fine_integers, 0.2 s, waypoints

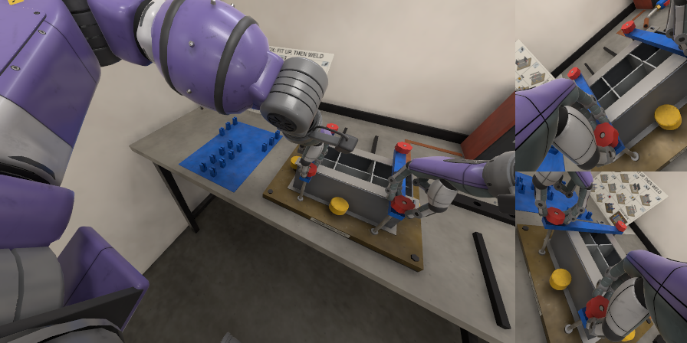R 490 -100 147, 0 0 -100, 77 64 0, 27, tips 16 25 124, 24 66 125, 6 68 126, -10 40 61. L 489 94 147, 0 1 -100, -99 12 0, 28, tips 15 -25 124, 24 -69 126, 6 -67 125, -10 -40 60. Base. Camera 172 43 437, 60 36 -71, 52 -85 0
48956,-10004,14697,13387,28371,-6,2711,1568,2533,12384,2420,6639,12527,617,6849,12575,-983,4045,6093,48945,9395,14672,-20777,23487,58,2765,1500,-2536,12403,2376,-6882,12566,567,-6721,12486,-971,-4014,5992,0,0,0

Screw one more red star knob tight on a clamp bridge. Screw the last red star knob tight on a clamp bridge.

49090,-10163,14704,18699,25151,63,1227,1679,3984,12076,2247,5744,12242,565,5743,12175,-984,4045,5864,48894,9315,14672,-15906,27125,82,1277,1653,-4127,11975,2282,-5742,12277,547,-6076,12228,-972,-4012,5858,-4,-5,-1
